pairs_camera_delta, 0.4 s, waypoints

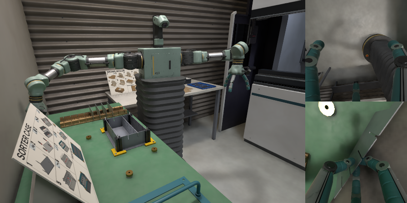R -642 144 922, -13 96 23, -88 0 -48, 9, tips 0 -11 147, 12 7 147, -12 7 147. L 532 -90 1080, 3 95 32, -67 25 -70, 142, tips 0 82 147, 71 -41 147, -71 -41 147. Base. Camera 472, -3 -95 -32

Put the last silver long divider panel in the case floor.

R: position x=+0 y=+0 z=+0 grip=-9 thumb thumb_x=+0 thumb_y=+1 thumb_z=+0 index index_x=-7 index_y=-4 index_z=-1 middle middle_x=+7 middle_y=-4 middle_z=+0 | L: position x=+0 y=+0 z=+0 | base forward=+0 left=+0 turn_left=+0.0
